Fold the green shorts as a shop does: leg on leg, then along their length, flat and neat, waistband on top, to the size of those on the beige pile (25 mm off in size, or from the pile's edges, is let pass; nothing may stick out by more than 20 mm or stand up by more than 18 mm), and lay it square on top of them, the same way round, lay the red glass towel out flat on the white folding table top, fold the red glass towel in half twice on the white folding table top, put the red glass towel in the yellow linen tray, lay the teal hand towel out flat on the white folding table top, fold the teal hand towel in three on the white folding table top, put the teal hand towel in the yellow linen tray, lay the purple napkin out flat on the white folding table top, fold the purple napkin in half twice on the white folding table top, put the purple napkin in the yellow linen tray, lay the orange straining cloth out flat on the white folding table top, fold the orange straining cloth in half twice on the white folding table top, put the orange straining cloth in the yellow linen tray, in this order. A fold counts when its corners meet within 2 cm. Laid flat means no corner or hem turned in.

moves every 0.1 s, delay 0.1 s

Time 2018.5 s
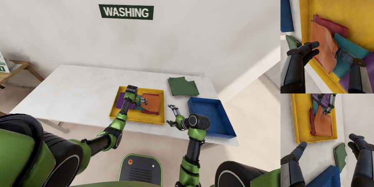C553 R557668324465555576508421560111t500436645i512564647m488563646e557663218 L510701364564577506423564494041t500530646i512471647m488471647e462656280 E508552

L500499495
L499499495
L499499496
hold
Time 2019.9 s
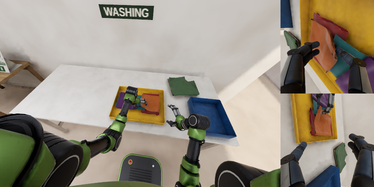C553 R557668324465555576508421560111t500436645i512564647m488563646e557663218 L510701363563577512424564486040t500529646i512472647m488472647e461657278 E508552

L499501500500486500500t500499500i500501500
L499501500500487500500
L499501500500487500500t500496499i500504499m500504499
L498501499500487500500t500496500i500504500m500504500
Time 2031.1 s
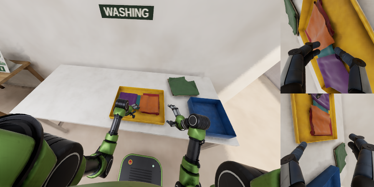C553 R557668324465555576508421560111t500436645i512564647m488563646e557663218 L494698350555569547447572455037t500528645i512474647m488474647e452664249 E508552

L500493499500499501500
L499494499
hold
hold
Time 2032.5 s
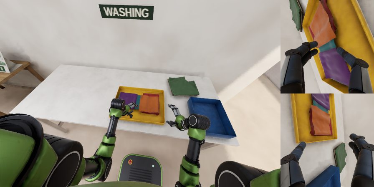C553 R557668324465555576508421560116t500433645i512566647m488566646e557663218 L488690348554566552452575454053t500536646i512466647m488466647e451664246 E508552

Rt500498500i500502500m500502500 L480484493503495497500t500503500i500497500m500497500
L480485492503494496500t500510500i500489500m500490500
Rt500498500i500502500m500502500 L480485492503494495500t500503500i500496500m500497500
L479485492502493494500t500511500i500489500m500489500
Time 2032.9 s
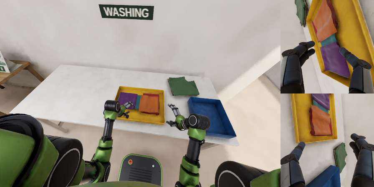C553 R557668324465555576508421560120t500431645i512568646m488568646e557663218 L481685346553562558458578454068t500543646i512458647m488458647e451664240 E508552

Rt500497500i500503500m500503500 L479486491501493492500t500504500i500496499m500496499
Rt500498500 L479486491500493491500t500511500i500489500m500489500
Rt500497500i500502500m500503500 L479487491501493490500t500504500i500496500m500495500
L479486492501493490500t500512500i500488500m500488500
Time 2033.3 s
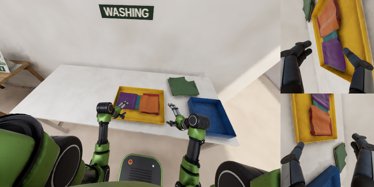C553 R557668325465555576508421560126t500428645i512571646m488571646e557663219 L474680343553557563470582452086t500552646i512449647m488449647e451663235 E508552

Rt500498500i500502500m500502500 L479487492501492490500t500504500i500496500m500495500
L479487491501492490500t500511499i500488499m500489499
Rt500499500i500502500 L480487491501493490500t500505499i500495499m500495499
L483489492500494492500t500512500i500488500m500488500
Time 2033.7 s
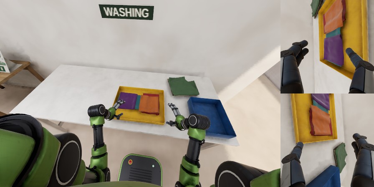C553 R557668325465555576508421560126t500426645i512574646m488574646e557663219 L466675340554549569485586451104t500561646i512440647m488440647e454663232 E508552

L487492494500495494500t500512500i500488500m500488500
L492495496m500489500
hold
Lt500502500
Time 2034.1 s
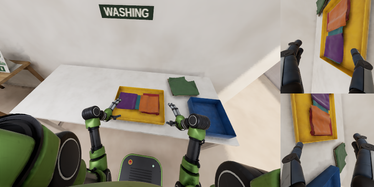C553 R557668325465555576508421560126t500425645i512574646m488574646e557663219 L462673339553545571493586450126t500574645i512427647m488426647e456662230 E508552

hold
hold
hold
hold
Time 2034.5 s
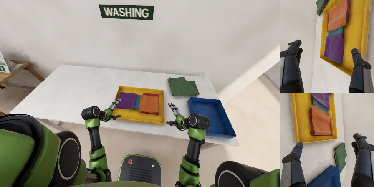C553 R557668325465555576508421560126t500425645i512574646m488574646e557663219 L462673339553545571493586450126t500575645i512426647m488425647e456662230 E508552

hold
hold
hold
hold
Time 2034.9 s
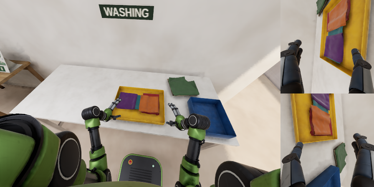C553 R557668325465555576508421560126t500425645i512574646m488574646e557663219 L462673339553545571493586450126t500575645i512426647m488425647e456662230 E508552

done
